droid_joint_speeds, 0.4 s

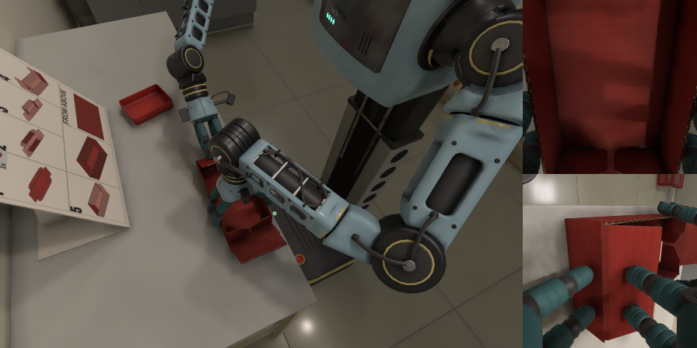R joints 53 57 -87 110 102 -36 -59, 382 -64 58, 0 74 -68, 1 68 74, 25, tips 19 -21 131, 19 21 131, -19 20 131, -19 -21 131. L joints 36 30 -61 109 46 -99 63, 383 91 38, 0 0 -100, -100 1 0, 112, tips 18 68 130, 19 -65 131, -19 -65 131, -19 67 130. Torso joints 793. Base. Camera 483 386 633, -26 -49 -83, -90 43 3

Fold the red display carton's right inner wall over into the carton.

[0.26, -0.17, -0.16, 0.11, -0.66, -0.30, 0.80, 0.77, 0.000, 0.000, 0.000, 0.000, 0.000, 0.000, 0.000, 0.003, 0.002, 0.000, 0.000, 0.000, 0.00, 0.00, 0.00, 0.00, 0.00, 0.00, 0.00, 0.09, 0.000, 0.000, 0.000, 0.000, 0.000, 0.000, 0.000, 0.000, 0.000, 0.000, -0.003, 0.001, 0.000, 0.000, 0.000, 0.000]
